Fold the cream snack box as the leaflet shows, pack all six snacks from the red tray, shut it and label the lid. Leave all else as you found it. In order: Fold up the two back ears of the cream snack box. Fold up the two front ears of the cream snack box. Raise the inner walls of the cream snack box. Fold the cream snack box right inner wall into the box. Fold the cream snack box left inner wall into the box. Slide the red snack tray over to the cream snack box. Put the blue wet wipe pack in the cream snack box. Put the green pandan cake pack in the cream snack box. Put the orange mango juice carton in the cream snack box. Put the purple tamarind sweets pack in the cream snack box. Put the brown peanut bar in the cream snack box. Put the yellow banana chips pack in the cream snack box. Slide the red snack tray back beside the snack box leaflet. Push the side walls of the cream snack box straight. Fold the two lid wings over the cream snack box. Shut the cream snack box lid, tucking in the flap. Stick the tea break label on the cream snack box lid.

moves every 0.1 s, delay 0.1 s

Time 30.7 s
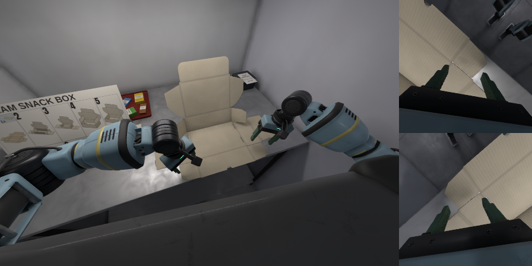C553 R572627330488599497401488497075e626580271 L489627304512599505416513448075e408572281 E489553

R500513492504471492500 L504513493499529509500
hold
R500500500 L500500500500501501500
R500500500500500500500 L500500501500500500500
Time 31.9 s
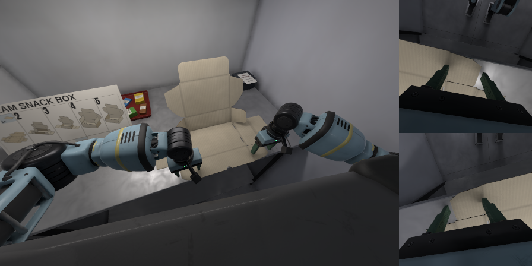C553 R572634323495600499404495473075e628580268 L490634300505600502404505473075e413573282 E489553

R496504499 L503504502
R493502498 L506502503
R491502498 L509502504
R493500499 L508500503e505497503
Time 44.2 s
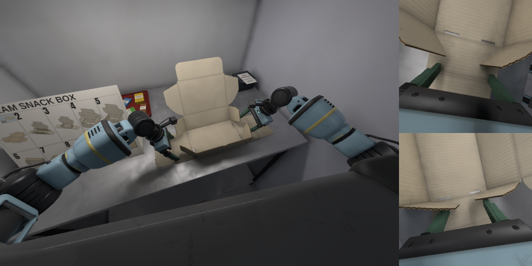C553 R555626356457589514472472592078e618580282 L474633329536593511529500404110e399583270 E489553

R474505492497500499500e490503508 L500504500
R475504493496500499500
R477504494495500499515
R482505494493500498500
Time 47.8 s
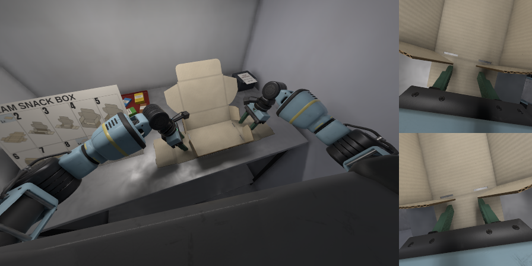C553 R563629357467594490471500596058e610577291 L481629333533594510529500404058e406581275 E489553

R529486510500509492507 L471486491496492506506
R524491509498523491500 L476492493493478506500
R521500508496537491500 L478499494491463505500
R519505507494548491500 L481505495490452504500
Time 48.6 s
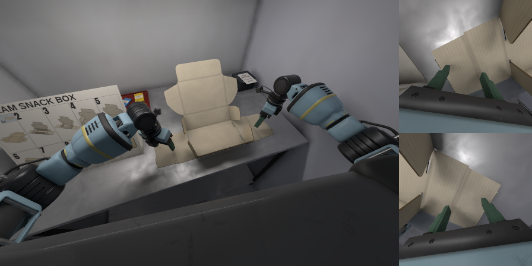C553 R581629363488599500573508568072e612575290 L462629328510599507598492484071e401583271 E489553

R513508503495547493503 L487507495491454503504
R508505502496530495500 L493505497494471502500
L498502499
L500500499500498500500
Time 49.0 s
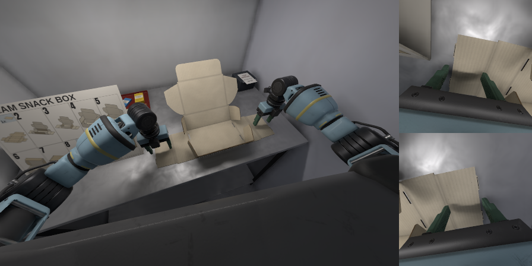C553 R585631364495600498596505528075e610576291 L459631326505600501596495529075e403585270 E489553

hold
L500500500
hold
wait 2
R501508499 L502507501500501500500
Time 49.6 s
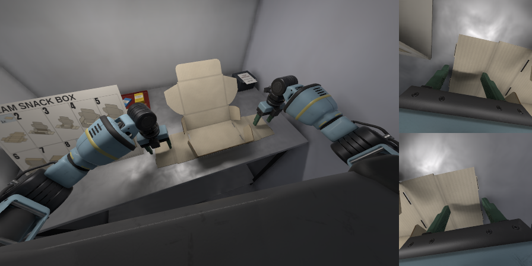C553 R585631364495600498596505529075e610576291 L459631326505600502596495529075e403585270 E489553

R501514499 L503513502
R499511499 L504511502
R497503499 L504503502
R493502498 L507502502
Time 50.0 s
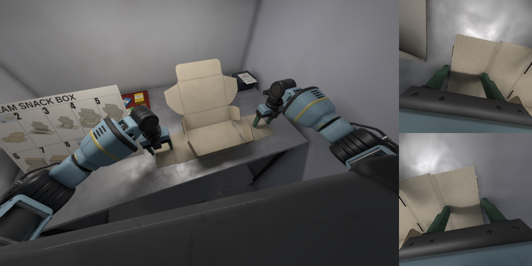C553 R585634364496600499596504529075e610577291 L460634327504600501596496528076e405587271 E489553

R491501497 L510501503
R492500498500500501500 L508500502
R494498499 L506498502
R494494499 L506493501e499496503
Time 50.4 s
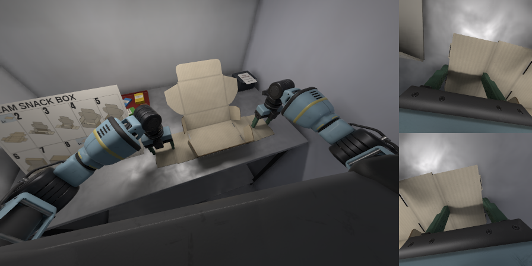C553 R584634363497600499596503528077e610577290 L461634327503600501596497529077e406586271 E489553

R494489499499500503500 L506488501501501497500
R492480498498500508500e504491502 L508479502503501492500
R489471497496499513500 L511470503504500487500
R482467495495499515500 L518465504505500485500
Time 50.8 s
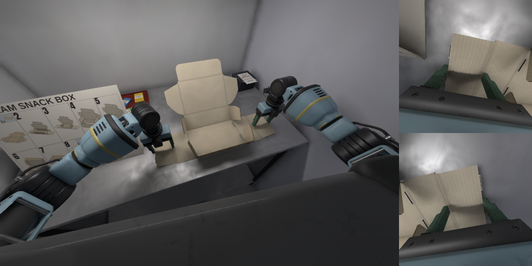C553 R583628363491600498596509528077e612574291 L462628328509600503595491528077e403584271 E489553

R481473494496500513500 L519471504504500486500
R495498499498499505500 L505496501502501495500
R515525506501500496500 L486524496499500504500
R518537507502500492500 L481536494497500508500
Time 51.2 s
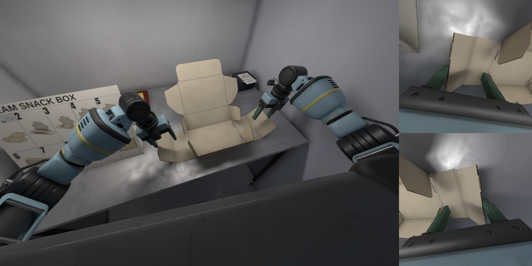C553 R581622362481598494594520528075e611574291 L464622328519598506594480527075e402585270 E489553

R511532504503500493500 L487533495497500508500
R502517500 L498517499499500503500
R494501498500500502500 L507501502501500497500
R490485497497500509500 L510485503503500491500
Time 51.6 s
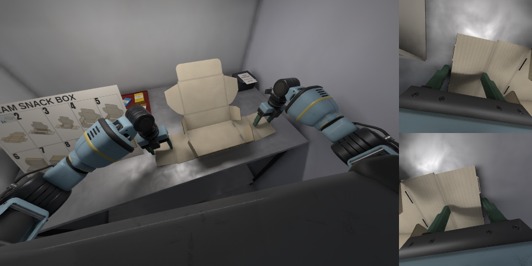C553 R584633363488599497595512528075e610576291 L461632327512599504595488528075e402587269 E489553

R489475497495500514500 L511475503504500487500
R486470496494500519500 L513470504506500482500
R485470495493499521500 L515470504507500478500e486503488
R484474495493499521500 L516475505507500478500
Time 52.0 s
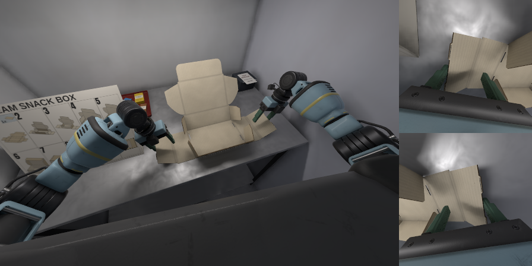C553 R580622362467594491590534526075e611574292 L465622328532594510590466527075e398588265 E489553

R484479495494500519500 L516480506506500481500
R483490495497500511500 L517489506504501489500
R483500495499500503500 L517498505501500497500
R482506495501500496500 L518505505499500504500
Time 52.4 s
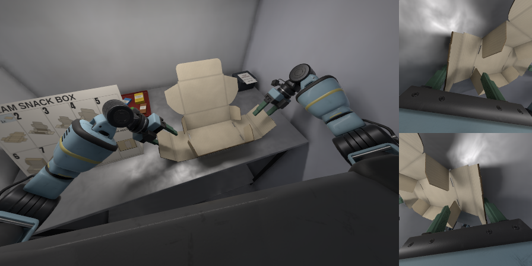C553 R573615360449585485581553524076e610575292 L472615330551585515581447524076e399589264 E489553

R481505494503500491500 L520504506497500509500
R478490493502500493500e502497500 L524489507498500507500
R474474492 L528473509
R466469490498500505500 L534469511502500495500
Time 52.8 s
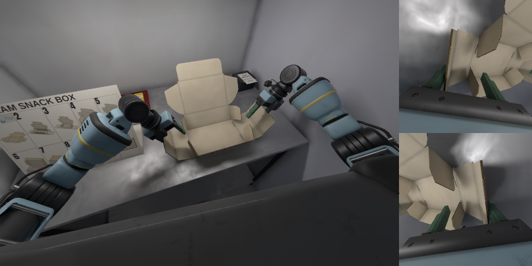C553 R565613358457589488586545525075e610575292 L480612333543589513586455525075e408585273 E489553

R459474487496500512485 L539474513503500489484
R455484486494500519500 L544485514506500482500
R458493486493500521500 L542493514507500479500
R483493494497500511500 L518494506503500489500
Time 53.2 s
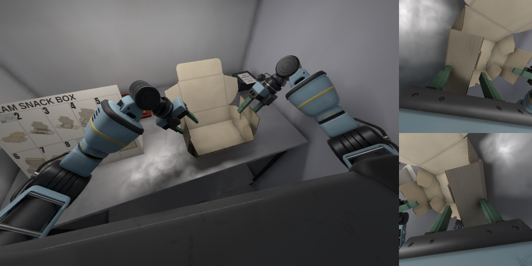C553 R547603353440578483575562522060e606579292 L497603338559579518575438522059e417588275 E489553

R510488503501500498500 L490489497500500502500
R524484508503500492500 L476484492498500508500
R528486508503500490482 L475484492497501509500
R538490512505500485500 L484480495499504508500
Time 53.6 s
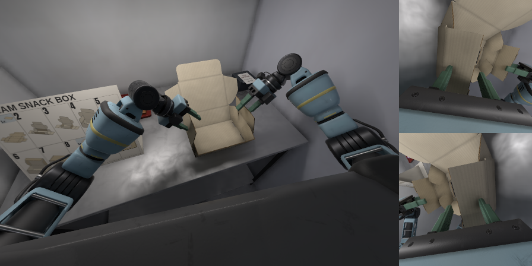C553 R551598354442580483576560523060e608574293 L494598337558580517577440522059e413584276 E489553

R547494515506500480469 L493478497502510507500
R553495517507500478500e514470503 L495486497505526512500
R552497517507500479486e514471502 L491498497508540518500
R544505514506500482500 L490506498510546520500
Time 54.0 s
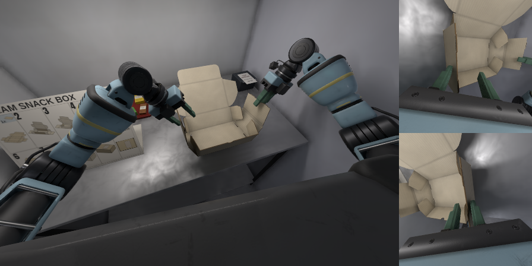C553 R572595360467594491590534527018e614563294 L490591335548588508588452496059e414574282 E489553

R532514509504500486500 L491511499510546520519
R517511505 L494513503509543519500
R506505502 L497515506508540518534
R501501500500500499500 L501519510509540518500e521482510
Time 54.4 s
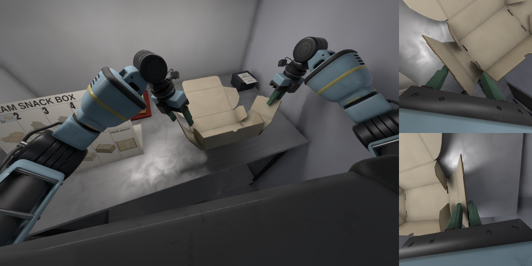C553 R583598363483598495594518528015e615562294 L486596336522598498574482436085e421565288 E489553

L503522512509539518517e521485509
R499500500 L503526510507530513500e517495505
L502527506504518508500
L501518503502509504500
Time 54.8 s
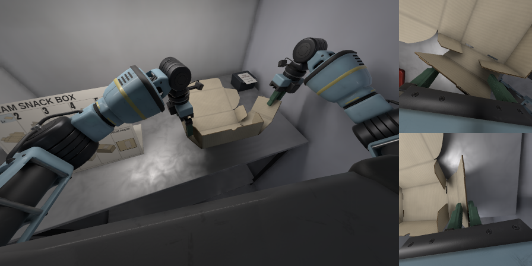C553 R583599363484599495594517528015e614562294 L487606340500600504536503407109e428562290 E489553

L500508501
hold
hold
R494484497501495500520
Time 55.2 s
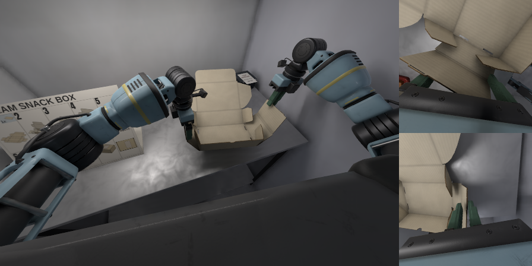C553 R583599363484599495594517528015e615562294 L487609341498600505532505405109e429562290 E489553

R486470493502487499537e501485504
R470477485504472498500e501483504
R457495477504459497537e498491504
R450503473505452496500e494494506
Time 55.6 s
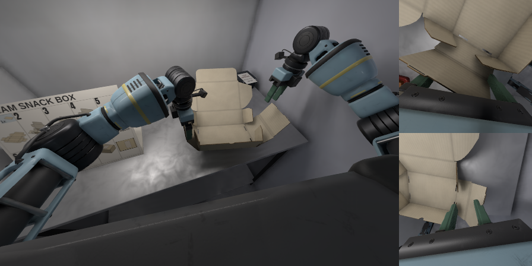C553 R574591358487599495582513555053e614557296 L487609341498600505532505405109e429563290 E489553

R450505473505451496520e490497508
R455511475505455497500
R461522479504459497500
R471535484503466497500
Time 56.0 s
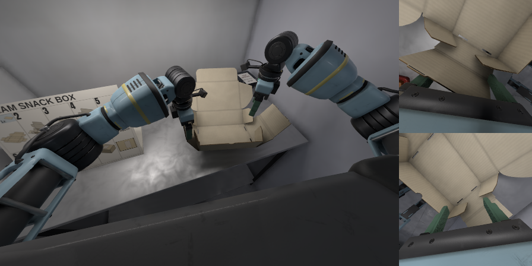C553 R554594348497600497528504596080e610558299 L487609340498600505532505405109e429562290 E489553

R480546489503474498500
R489551494502484500500
R495549497501492500500
R499547499
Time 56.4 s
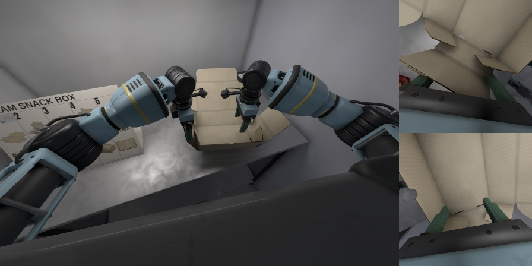C553 R546614344500600500494500600080e607567298 L487609340498600505532505405109e429562290 E489553

R500544499e498514495
R500533500
R500521500
R500516499
